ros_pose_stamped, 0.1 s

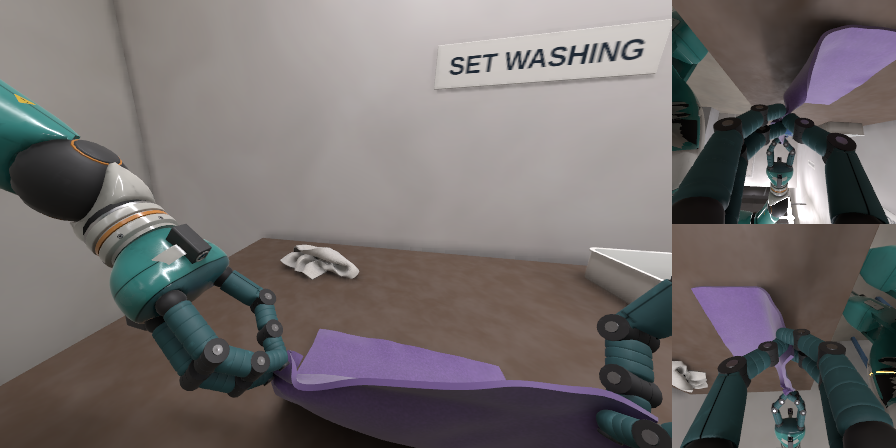R 345 -129 137, -1 39 -92, -100 -2 0, 0, tips 0 -3 144, 12 0 145, -12 6 147. L 340 123 123, 1 -76 -65, 100 2 -1, 0, tips 0 7 144, 12 -6 145, -12 -4 144. Base. Head 15 15. Camera 199 24 290, 93 25 -26, 26 -97 0
right_pose: {position: {x: 0.3450, y: -0.1288, z: 0.1373}, orientation: {x: -0.699, y: 0.687, z: 0.141, w: 0.138}}
right_gripper: {position: 0.0000}
right_thumb: {thumb_x: 0.0000, thumb_y: -0.0031, thumb_z: 0.1443}
right_index: {index_x: 0.0115, index_y: -0.0003, index_z: 0.1449}
right_middle: {middle_x: -0.0115, middle_y: 0.0055, middle_z: 0.1467}
left_pose: {position: {x: 0.3396, y: 0.1228, z: 0.1231}, orientation: {x: 0.635, y: 0.648, z: -0.298, w: 0.298}}
left_gripper: {position: 0.0000}
left_thumb: {thumb_x: 0.0000, thumb_y: 0.0071, thumb_z: 0.1437}
left_index: {index_x: 0.0115, index_y: -0.0061, index_z: 0.1448}
left_middle: {middle_x: -0.0115, middle_y: -0.0041, middle_z: 0.1444}
base: {forward: 0.0000, left: 0.0000, turn_left: 0.000}
head: {pan: 0.260, tilt: 0.263}

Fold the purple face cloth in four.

right_pose: {position: {x: 0.3442, y: -0.1292, z: 0.1371}, orientation: {x: -0.699, y: 0.687, z: 0.142, w: 0.137}}
right_thumb: {thumb_x: 0.0000, thumb_y: 0.0179, thumb_z: 0.1308}
right_index: {index_x: 0.0115, index_y: -0.0144, index_z: 0.1369}
right_middle: {middle_x: -0.0115, middle_y: -0.0134, middle_z: 0.1365}
left_pose: {position: {x: 0.3399, y: 0.1227, z: 0.1231}, orientation: {x: 0.635, y: 0.648, z: -0.298, w: 0.297}}
left_thumb: {thumb_x: 0.0000, thumb_y: -0.0047, thumb_z: 0.1377}
left_index: {index_x: 0.0115, index_y: 0.0028, index_z: 0.1409}
left_middle: {middle_x: -0.0115, middle_y: 0.0024, middle_z: 0.1415}
base: {forward: -0.0001, left: -0.0001, turn_left: 0.000}
